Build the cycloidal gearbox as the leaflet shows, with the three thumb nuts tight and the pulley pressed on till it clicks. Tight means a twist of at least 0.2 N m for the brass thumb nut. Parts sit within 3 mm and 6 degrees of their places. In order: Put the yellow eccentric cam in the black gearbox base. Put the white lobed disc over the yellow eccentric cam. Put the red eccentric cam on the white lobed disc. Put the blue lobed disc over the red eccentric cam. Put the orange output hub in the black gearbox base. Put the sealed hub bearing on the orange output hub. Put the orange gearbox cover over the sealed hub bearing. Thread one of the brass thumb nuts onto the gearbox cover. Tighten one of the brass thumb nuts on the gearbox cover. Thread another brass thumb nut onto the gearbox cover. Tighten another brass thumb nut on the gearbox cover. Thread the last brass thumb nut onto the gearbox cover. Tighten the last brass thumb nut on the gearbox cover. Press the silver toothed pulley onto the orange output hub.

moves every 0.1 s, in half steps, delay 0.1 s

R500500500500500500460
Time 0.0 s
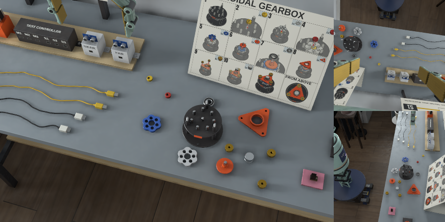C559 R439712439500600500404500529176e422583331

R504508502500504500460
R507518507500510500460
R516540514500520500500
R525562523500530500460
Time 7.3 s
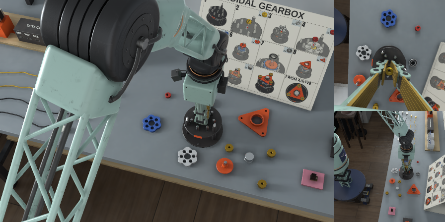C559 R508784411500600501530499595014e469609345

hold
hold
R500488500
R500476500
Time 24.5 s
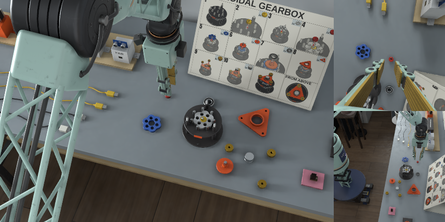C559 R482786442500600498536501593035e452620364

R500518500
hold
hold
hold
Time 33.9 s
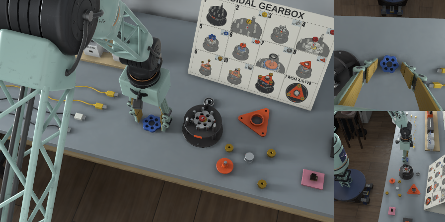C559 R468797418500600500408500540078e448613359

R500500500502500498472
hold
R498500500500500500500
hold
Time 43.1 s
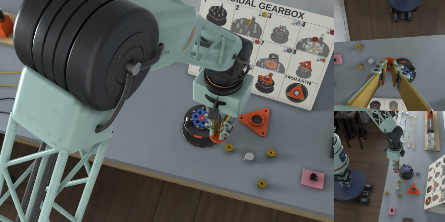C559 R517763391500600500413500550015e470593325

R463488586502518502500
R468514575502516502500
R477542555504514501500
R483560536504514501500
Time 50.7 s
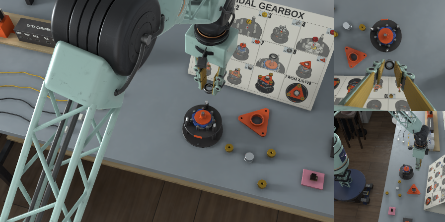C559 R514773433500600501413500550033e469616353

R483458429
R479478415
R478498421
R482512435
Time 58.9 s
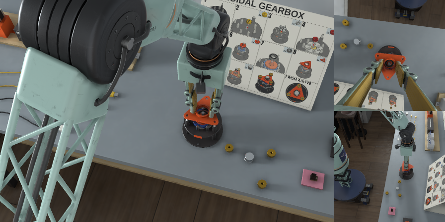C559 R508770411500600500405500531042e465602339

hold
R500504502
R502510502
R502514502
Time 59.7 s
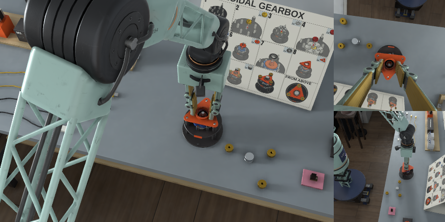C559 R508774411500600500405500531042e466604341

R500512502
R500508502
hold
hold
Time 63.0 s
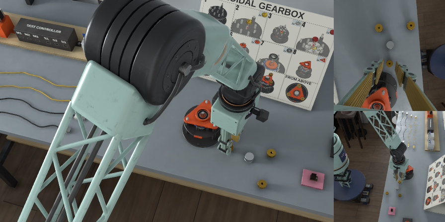C559 R527790392500600500444500417041e483611337

R500528498
R500524500
R500514500
hold
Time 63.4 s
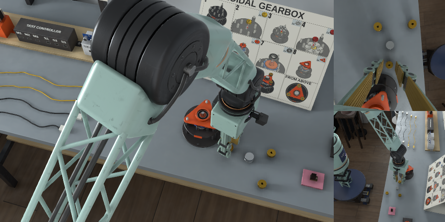C559 R527795392500600500444500417041e485613339

hold
hold
R500500500500500500472
hold
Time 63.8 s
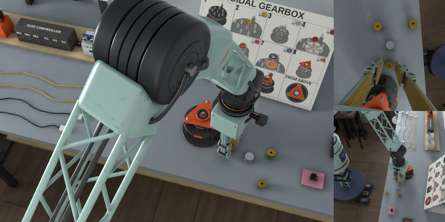C559 R527795392500600500444500417041e485614339

hold
hold
hold
hold
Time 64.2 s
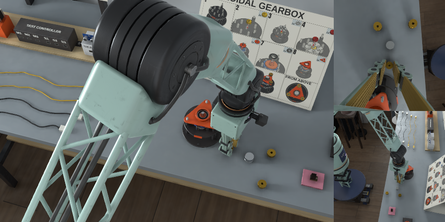C559 R527795392500600500444500417024e485614339

R500498500
R500488500
R500474500500496500500
R500454500500478500500
R498438502500458500500
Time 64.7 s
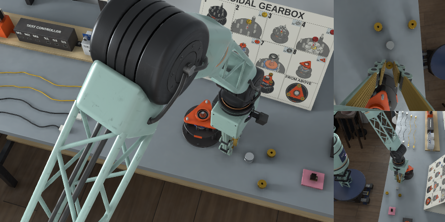C559 R527793392500600500445500417024e484612338

R496428501500440500500
R496430503500428502500
R493432507498424502500
R488434515498424502500
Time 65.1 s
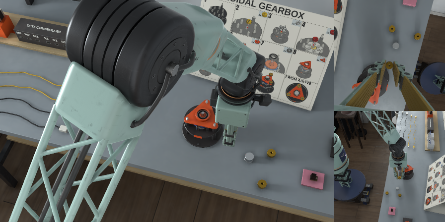C559 R527779392501600501483501401024e479604332

R477442523498426500500
R468456530500426500500
R459480535500430500500
R461500535500436502500
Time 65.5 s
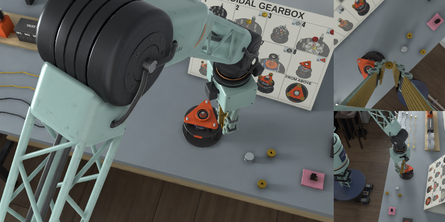C559 R522767397501600500537500407024e473598330

R474516527500450502500
R488522513500466502500
R498516504502484500500
R500506500502494500500
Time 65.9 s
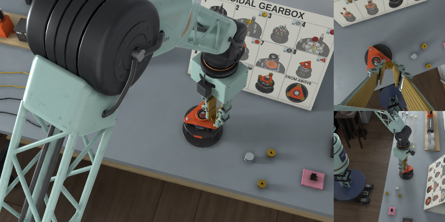C559 R516769402500600499569499428024e470600334

hold
R500498500
R500500500
R500502500
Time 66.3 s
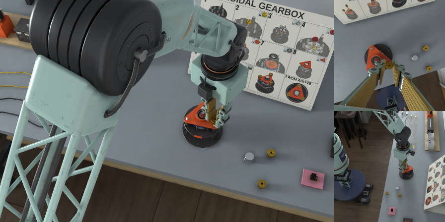C559 R516769402500600500571500430024e470600334

R502508500
R502510500
R502512500
R500512500
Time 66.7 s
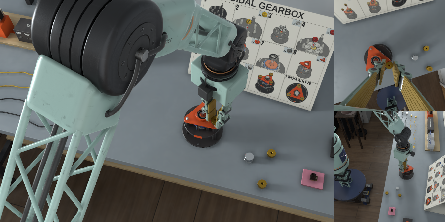C559 R516771402500600500571500430024e471601335

R500514500
hold
hold
R502502500500534500500
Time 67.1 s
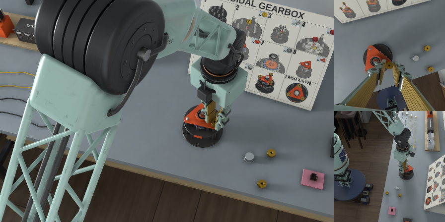C559 R516773402500600500571500430024e471601335

R500502500500568500500
R500502500500584500500
R500502500500584500500
R500502500500584500500
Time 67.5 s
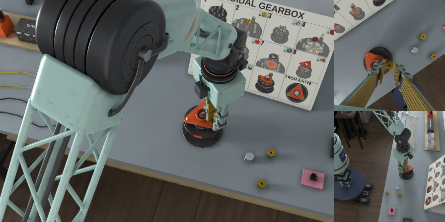C559 R516773402500600500539500408024e471602335

R500502500500582500500
R500502500500582500500
R500502500500582500500
R500502502500584500500
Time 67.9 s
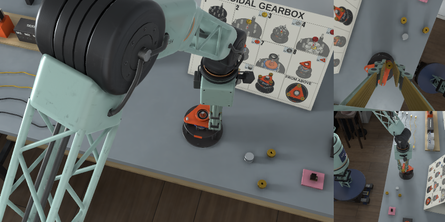C559 R516773402500600500479500402024e471602335

R500502502500584500500
R500502502500582500500
R500502502502582500500
R500502502502582500500
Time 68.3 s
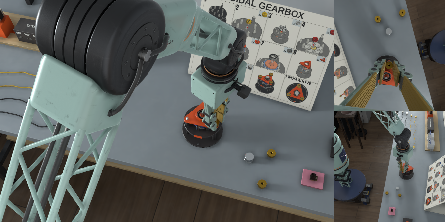C559 R516773402500600500426500433024e471602335

R500502502500582500500
R500502502500582500500
R500502502500582500500
R500502502502584500500
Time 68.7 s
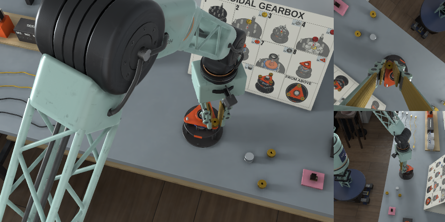C559 R516773402500600499401500487024e471602336

R500502502502584500500
R500502502502582500500
R502502502500582500500
R502502502500582500500
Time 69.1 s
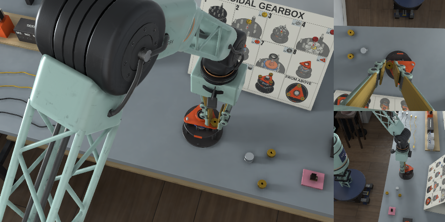C559 R516773402500600500412500547024e471601335

R502502502500582500500
R500502502500582498500
R500502502500584498500
R502502500502584500500
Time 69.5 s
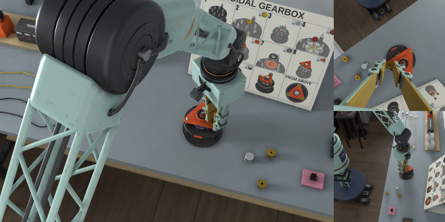C559 R516773402500600499454500589024e471602336

R502502500502582500500
R502502500500582500500
R500502502500582500500
R502502500502582500500
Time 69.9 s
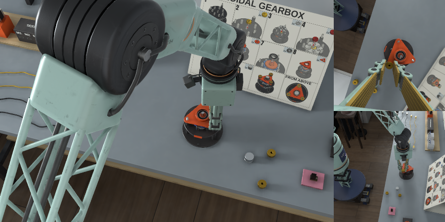C559 R516773402500600500514500599024e471602336

R502504500500582500500
R502504500500584500500
R500504500500584498500
R500504500500582498500
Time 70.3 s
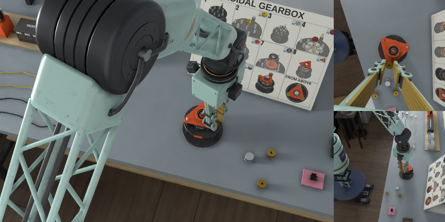C559 R516773402500600500568500573024e471602336

R500504500500582500500
R502504500502582500500
R502504500502582500500
R500504500500582500500
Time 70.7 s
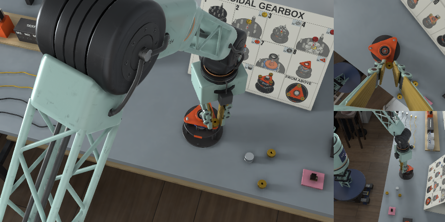C559 R516773402500600500598500520024e471602336

R500504500500574500500
R500504500500556500500
R500504500500534500510
R500504500500514500508
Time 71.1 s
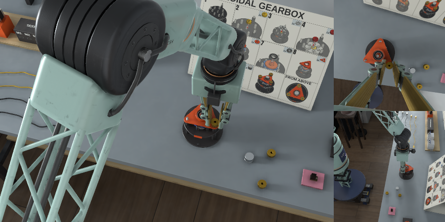C559 R516773402500600500595500469024e471602335

hold
hold
R500500500
hold
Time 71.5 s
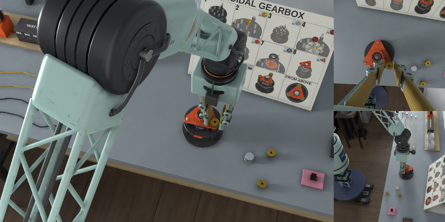C559 R516773402500600500593500462032e472602336

R500500500500482500500
R500500500500448500500
R500500500500424500500
R500500500500418500500
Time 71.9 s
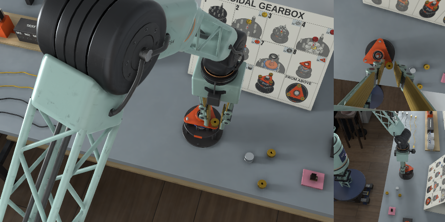C559 R516773402500600500598500479032e472602336

R500500500500418500500
R500500500500418500500
R500500500500416500500
R500500500500418500500
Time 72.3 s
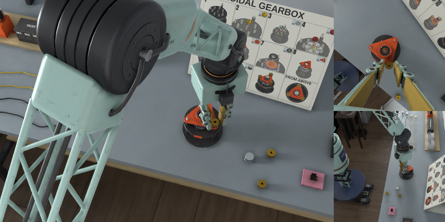C559 R516773402500600500592500539032e472602336

R500500500500418500500
R500500500500418500500
R500500500500418500500
R500500500500418500500
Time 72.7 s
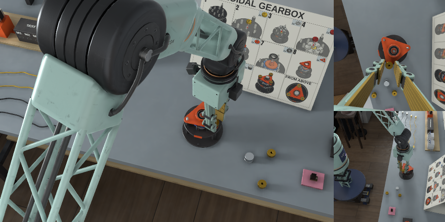C559 R516773402500600500553500585032e472602336

R500500500500418500500
R500500500500418500500
R500498500500418500500
R500498500500418500500
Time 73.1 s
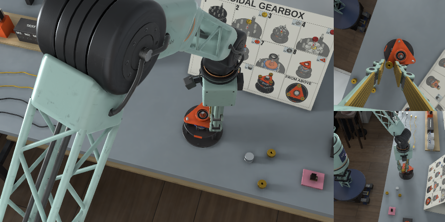C559 R516773402500600500495500600032e471602336

R500500500500416500500
R500502500500416500500
R500500500500418500500
R500498500500418500500
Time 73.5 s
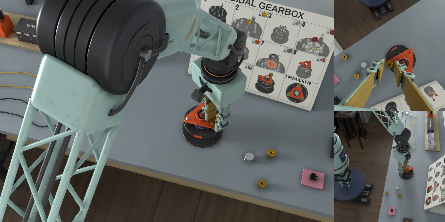C559 R516773402500600500438500579032e471602336

R500500500500418500500
R500500500500418500500
R500500500500418500500
R500500500500418500500
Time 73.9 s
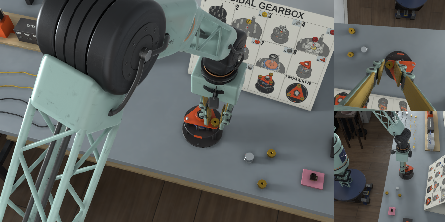C559 R516773402500600500404500529032e471602336

R500500500500418500500
R500500500500418500500
R500500500500418500500
R500500500500418500500
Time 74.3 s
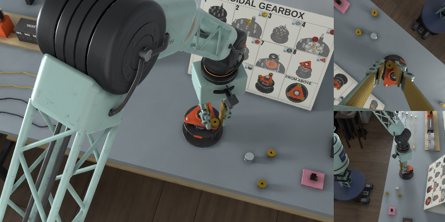C559 R516773402500600500405500469032e471602336

R500500500500418500500
R500500498500418500500
R500500500500418500500
R500500500500418500500
